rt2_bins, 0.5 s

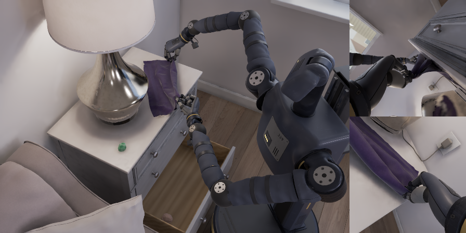R 277 -766 759, 5 -7 -100, 99 -9 5, 0, tips 14 40 125, 26 49 125, 6 50 126, -10 43 56, -22 42 51. L 342 -427 829, 50 -86 5, 85 50 18, 0, tips 13 -39 125, 24 -48 125, 6 -50 127, -10 -43 56, -22 -42 51. Camera 692 661 2007, -19 -63 -75, -96 28 1

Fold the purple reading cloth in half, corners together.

0 128 128 128 128 128 128 171 125 83 143 134 160 135 129 159 137 128 126 135 128 127 133 128 128 128 128 128 128 255 128 128 128 128 128 128 128 128 128 128 128 128 128 128 128
